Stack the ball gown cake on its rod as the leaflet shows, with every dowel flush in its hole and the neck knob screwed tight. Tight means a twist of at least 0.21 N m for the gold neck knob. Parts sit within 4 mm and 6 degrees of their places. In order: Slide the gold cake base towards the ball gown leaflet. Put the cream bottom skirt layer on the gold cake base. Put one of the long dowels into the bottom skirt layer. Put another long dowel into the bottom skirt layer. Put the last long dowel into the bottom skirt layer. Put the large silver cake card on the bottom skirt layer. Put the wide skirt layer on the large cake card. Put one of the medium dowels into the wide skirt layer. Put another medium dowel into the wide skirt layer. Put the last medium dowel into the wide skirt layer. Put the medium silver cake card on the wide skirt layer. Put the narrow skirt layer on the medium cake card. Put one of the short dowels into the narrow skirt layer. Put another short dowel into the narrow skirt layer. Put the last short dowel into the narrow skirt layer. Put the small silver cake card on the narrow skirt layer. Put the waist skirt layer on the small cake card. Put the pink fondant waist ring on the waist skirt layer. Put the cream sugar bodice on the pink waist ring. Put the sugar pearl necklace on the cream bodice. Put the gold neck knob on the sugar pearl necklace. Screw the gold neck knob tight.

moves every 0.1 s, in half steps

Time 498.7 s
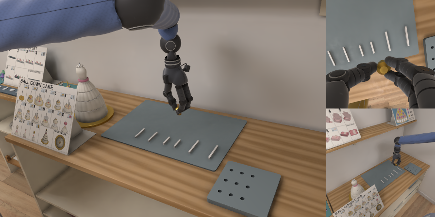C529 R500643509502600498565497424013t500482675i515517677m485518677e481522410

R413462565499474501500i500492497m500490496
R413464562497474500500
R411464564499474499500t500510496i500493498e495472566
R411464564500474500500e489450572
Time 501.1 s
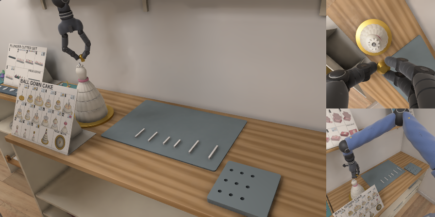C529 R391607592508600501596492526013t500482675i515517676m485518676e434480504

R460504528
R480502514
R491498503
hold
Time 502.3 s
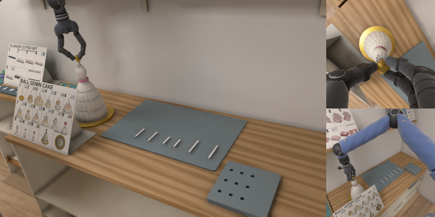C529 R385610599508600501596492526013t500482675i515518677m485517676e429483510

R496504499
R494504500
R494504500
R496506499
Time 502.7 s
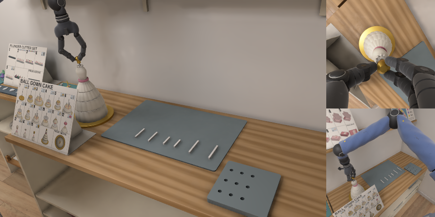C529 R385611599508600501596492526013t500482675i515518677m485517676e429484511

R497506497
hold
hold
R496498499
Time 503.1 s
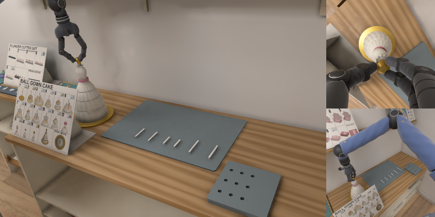C529 R385612599508600501596492526014t500482675i515518677m485518676e429484511

Rt500514494i500489496
hold
R499500499498498507500t500511496i500491497m500492498
R500502497498498513500t500509496i500492497m500493498
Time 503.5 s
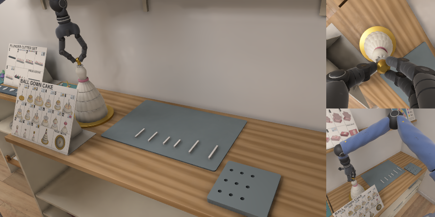C529 R385613599505600501596495527015t500482675i515520677m485519677e430485510

R500502497498500513500t500507497i500493497m500493498
R500504497498500507500t500506497m500494498
R496504499499500504500i500492498m500495499
Rt500507498m500496499
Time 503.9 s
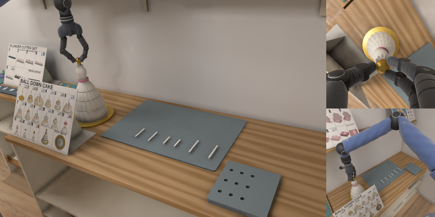C529 R386613599500600500596500527018t500480675i515522677m485519677e433487509

hold
Rt500506498i500492498
Rt500509496i500489496m500493498
Rt500518493i500482494m500487496
R496504499500506500500t500524489i500477491m500482493
R494504500500542500500t500525488i500476491m500481493
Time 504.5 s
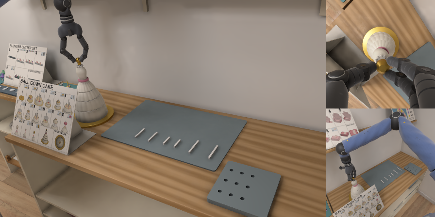C529 R386613599500600500597500525017t500481675i515521677m485519676e433487509

R493504501500580503500t500524488i500477491
R494504503500598503500t500523489m500482494
R496504501500602503500e513538504
R496504501501602501500
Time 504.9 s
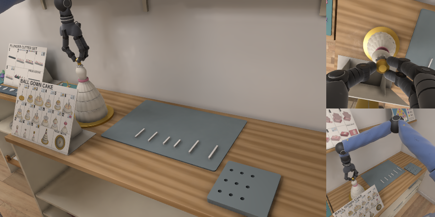C529 R386613599500600500592500461017t500481675i515521677m485519676e436494509

R497504503501602501500
R497504503500602503500
R499504501500602503500
R499504501501602501500
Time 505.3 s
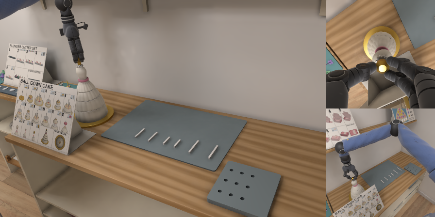C529 R386613600499600500532500405017t500481675i515521677m485519676e439501509

R499504501500602500500e508534503
R500504500501602501500
R500502500501600501500
R500502497501598501500e510530499
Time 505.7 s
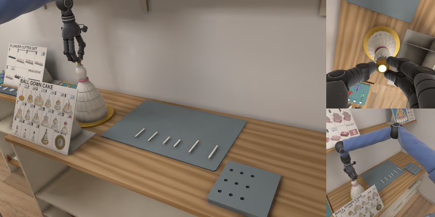C529 R387613600499600500459500409017t500480675i515521677m485518676e441507509

R500502497500596500500e503510500
R500502497500592500500e499492499
R499502496500590500500
R499502496501590499500e507520499
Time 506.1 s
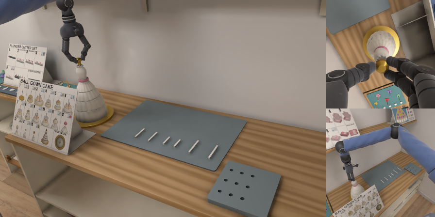C529 R387613600499600500411499455017t500480675i515520677m485518676e441507509

R499502496500590500500i500479491m500484494e503500497
R499502496500592500500e500490497
R497502494500596500500
R497502494500596500500e507524499
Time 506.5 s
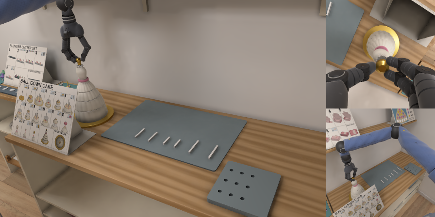C529 R388613599499600500403499522017t500480675i515520677m485518676e442507508

R496502493500592500500e501500499
R496502493500590500500e497490500
R494502494500590500500e500508503
R493502493500590500500e504520501
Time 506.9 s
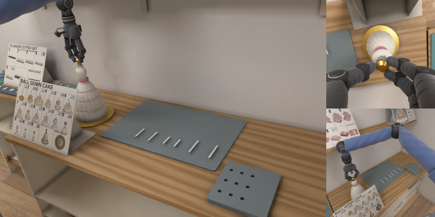C529 R387613599500600500431499573017t500480675i515520677m485518676e442507508

R493502493499590501500e499498501
R492502494499590501500e497492500
R492502494500590500500e500510503
R490502496500592500500e503530506
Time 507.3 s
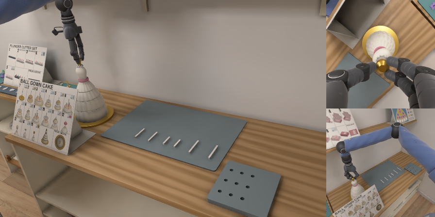C529 R387613598500600500491499600017t500480675i515521677m485518676e442507508

R490502496499594501500e504532504
R492502497499572501500e503524503
R492502497500534500500t500524489i500477491m500483494
hold
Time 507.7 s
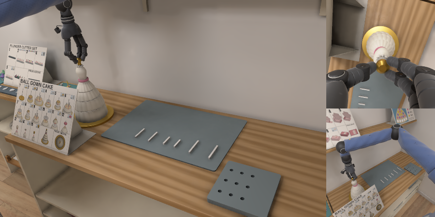C529 R387613598500600500539500592017t500481675i515521677m485519677e443510508

hold
Rt500518493i500483494m500487496
Rt500505498i500495498m500496499
Rt500499500i500501500m500501500
R494502497t500498500i500502500m500502500
Rt500497500i500502500m500503500
Rt500495500i500503500m500504500
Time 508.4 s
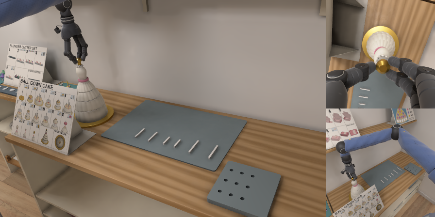C529 R386613598500600500539500592023t500478675i515525677m485523677e443510508

Rt500493500i500505500m500505500
Rt500494501m500505501
Ri500502500m500505501
Rm500502501
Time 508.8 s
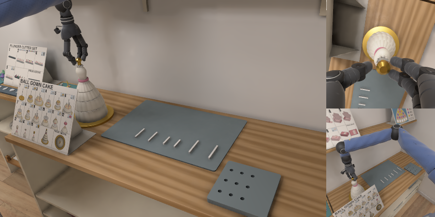C529 R386614598500600500539500592035t500471676i515529678m485528678e443511508

R497498500500492500500e499488499
R499498499500458500500t500499500m500499500e489456500
R500496500500426500500
R499494499500410500500e492470500
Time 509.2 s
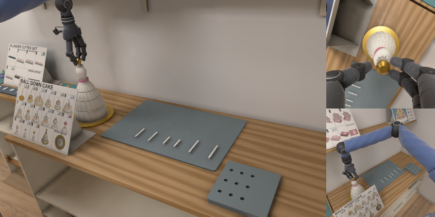C529 R387614598500600500511500599036t500470676i515529678m485529678e441504508

R500496500500404500500
R501498501500404497500
R500498503501404499500e489476503
R499498501500404500500
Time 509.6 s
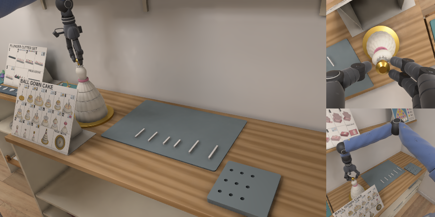C529 R387614598500600500443500582036t500470676i515529678m485529678e439498508

R499496501500402500500
R499496501501400499500e484472504
R499498501500400497500
R497496503500402497500
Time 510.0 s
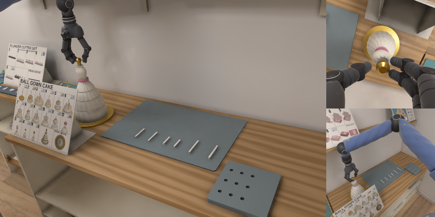C529 R388614599500600500402500522036t500470676i515529678m485529678e436491508

R496498504500408500500
R496496504500414500500
R496496501501412499500
R493498501501404499500
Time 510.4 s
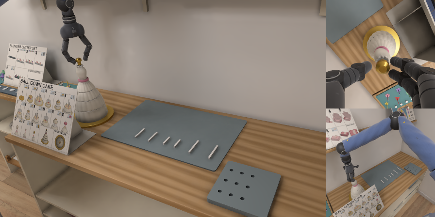C529 R387614600499600500407499464036t500470676i515529678m485529678e433486508

R493498501500402497500
R493496501499400499500
R493496501500398500500e474468505
R494496500500398500500
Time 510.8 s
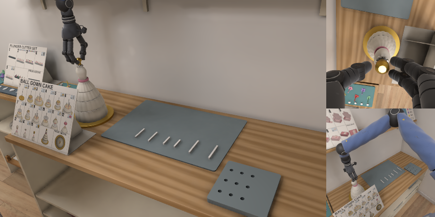C529 R387614600499600500465500406036t500470676i515529678m485529678e428479510

R493498498501396499500
R492498497501394499500e470468507
R493496496501394499500e466464505
R494496497500396500500e465466506
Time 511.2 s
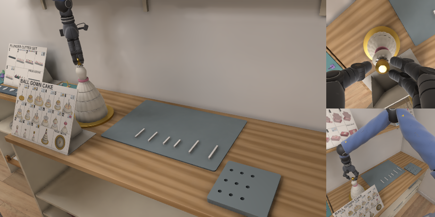C529 R386614600500600500532500405036t500470676i515529678m485529678e421471510

R493498496500396500500
R494496494501394499500
R497496494501394499500
R497496494499396499500e459470509
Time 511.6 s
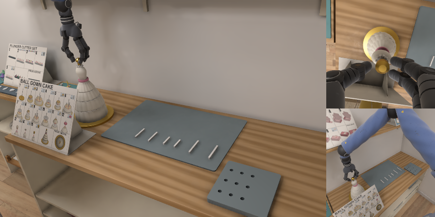C529 R385614599500600500594501465036t500470676i515529678m485529678e413463510

R497498494499396499500
R496498496500394500500
R499496496500418500500e465480507
R500496497500462500500
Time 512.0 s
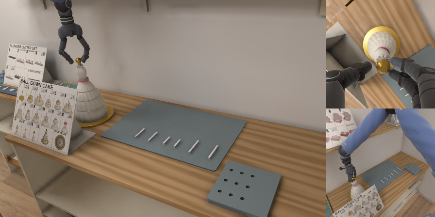C529 R385614598500600500593500536036t500470676i515529678m485529678e404456512

hold
R499498499500500500500
hold
hold
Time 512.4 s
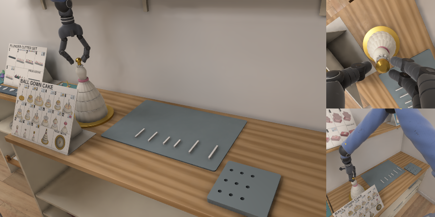C529 R386614598499600500592501540036t500470676i515529678m485529678e403455511

hold
hold
R493498498
hold
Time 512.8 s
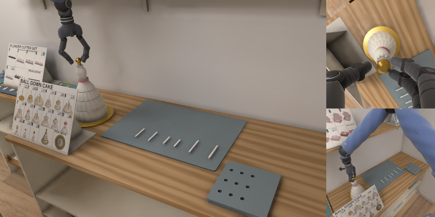C529 R385614598499600500592501540036t500470676i515529678m485529678e403455512

hold
hold
Rt500508500i500493500m500492500e511512503
R496500499500508500500t500511500i500489500m500489500e528524500
R496500501500544500500t500503500i500497500m500498500e559548498
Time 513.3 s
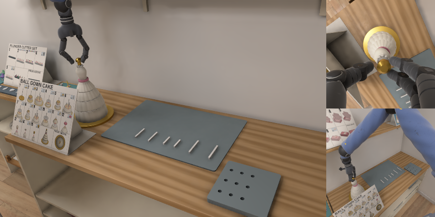C529 R385614598499600500593501538026t500477676i515526678m485523678e406457511

R494500503500582500500t500503498i500497498m500498498
R496500501500602500500t500511494i500490496m500490495
R493498501500606500500t500523489i500481493m500481492
R493496501500604500500t500523489i500480493m500481493
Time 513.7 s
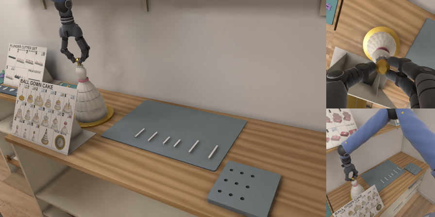C529 R385614599499600500598501480019t500480674i515523677m485520676e417467510

R496496501500604500500t500525488i500477492m500480493
R496496501500606500500e532546502
R499496501501606501500
R499496501501604501500m500482493e528544500
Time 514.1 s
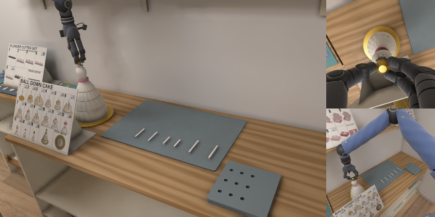C529 R386614600500600500546500411017t500480674i515522677m485518676e425476510

R500496500499604501500
R499496499499602501500
R499496499500602500500e525540500
R500496497500600500500
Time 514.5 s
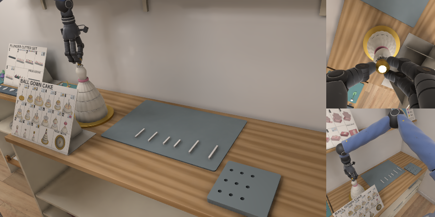C529 R386614600499600500481500402017t500480674i515522677m485518676e431484509

R499496496501600501500
R500496494501600501500e520536497
R499496493500600500500
R499496493500600500500
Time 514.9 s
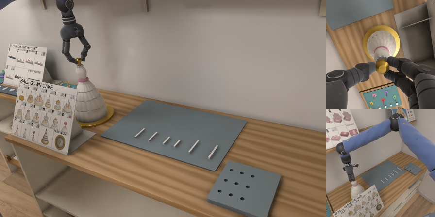C529 R387614600499600500419500441017t500480675i515521677m485518676e435491509

R497496491500600500500
R497496491500600500500e514534500
R494496491499598501500e511530500
R493496490499598501500e511532500
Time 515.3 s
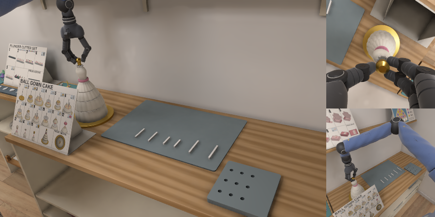C529 R388614599499600500402499521017t500480675i515521677m485518676e439498508

R493496490500596500500e511534500
R492496491500596500500e510532502
R492496491500596500500e508532503
R490496493499594501500e507528502
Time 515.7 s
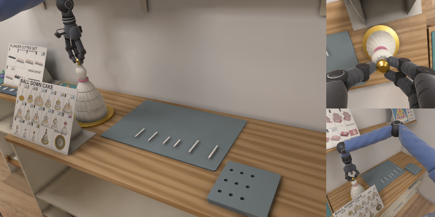C529 R388614599500600500434499575017t500481674i515522677m485518677e441504507

R487496493499594501500
R487496493500594500500
R487496496500592500500
R487496496499588501500e497506506
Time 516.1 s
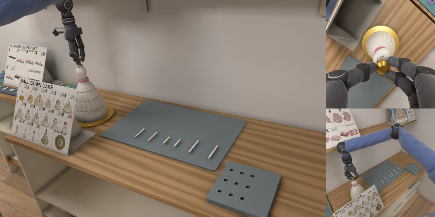C529 R387614598500600500507500600017t500481674i515522677m485519677e443510508

R489494497500566500500e490476504
R489494497500532500500e493480501
hold
Ri500477490
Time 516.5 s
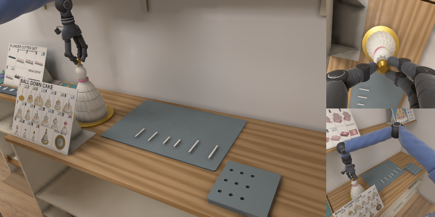C529 R387614598500600500538500593017t500481674i515523677m485519677e442506507

hold
Rt500518492i500482493m500485495
Rt500506497i500494498m500495498
Rt500499500i500501500m500501500
Rt500498500i500502500m500502500
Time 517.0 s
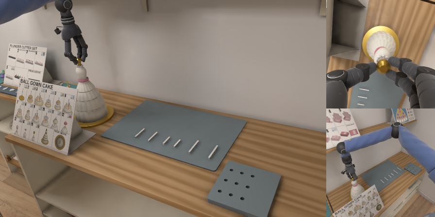C529 R386614597500600500538500593021t500480674i515525678m485522677e442506508

R492496500t500497500i500502500m500502500
Rt500496500i500502499m500503499
Rt500491501i500506500m500508500
Rt500491501i500506500m500509500
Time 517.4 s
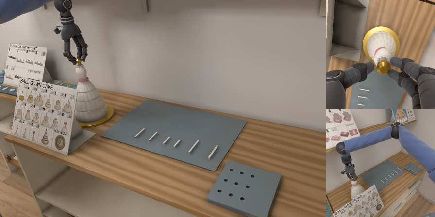C529 R386614598500600500537500593033t500473675i515530678m485528677e441506508

Rt500493502i500503501m500508501
Rt500496501m500502500
R497498500500494500500e499496501
R499498499500460500500t500498500m500499500e487460501
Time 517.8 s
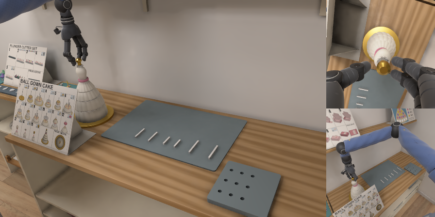C529 R386614598499600500532500595042t500468676i515532678m485532678e441506508

R500496497501424499500
R499494499501406499500e487462498
R501498499499402499500
R501496501499402499500e486472503
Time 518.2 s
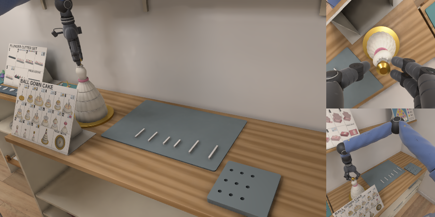C529 R387614598500600500464500593043t500467676i515532678m485532678e438496508

R500498503500400500500
R500498503500402500500e486474503
R500496503501410499500
R497496503501414499500e490488504
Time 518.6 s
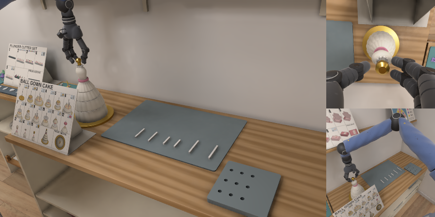C529 R387614599499600500412499547043t500467676i515532678m485532678e435489508

R496496501500410497500
R499498501499404499500
R497496503500402500500
R494498503500402500500e479472507
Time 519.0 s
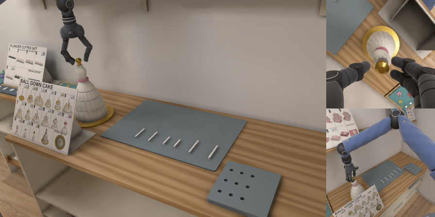C529 R387614599499600500401499487043t500467676i515532678m485532678e432485508

R494496503501400499500
R494496503501400499500
R494496500501400499500e472470508
R493498501500400497500
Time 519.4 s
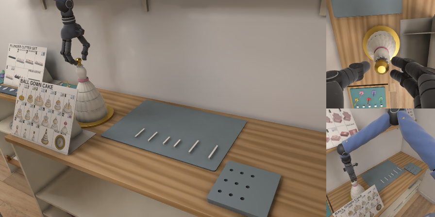C529 R387614600500600500444500417043t500467676i515532678m485532678e427477509

R493496501501398499500
R492498500500396500500e467468507
R493496498500396500500
R493496496500394500500
